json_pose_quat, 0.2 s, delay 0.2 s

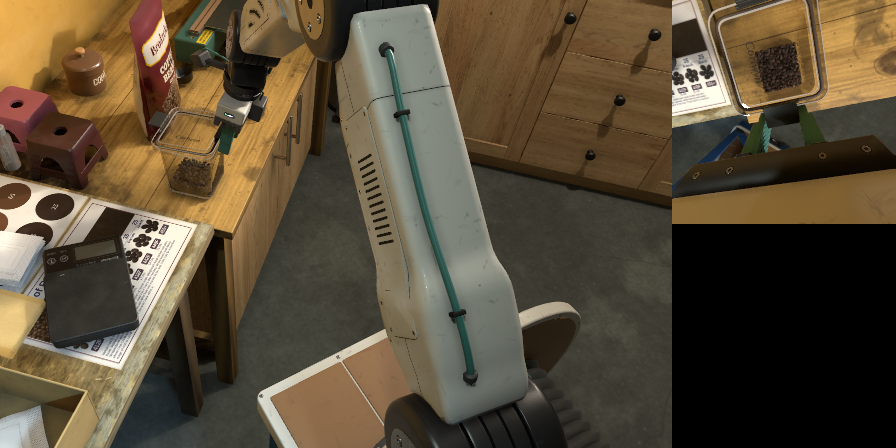R 155 -735 809, 16 -15 -98, -70 -72 0, 37. Camera 507 71 1583, -40 -52 -75, -85 52 9
{"arm": {"position": [0.155, -0.735, 0.809], "rotation": [0.041, 0.920, -0.374, 0.104], "gripper": 0.037}}

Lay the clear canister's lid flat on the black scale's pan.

{"arm": {"position": [0.185, -0.714, 0.849], "rotation": [0.038, 0.932, -0.345, 0.105], "gripper": 0.027}}
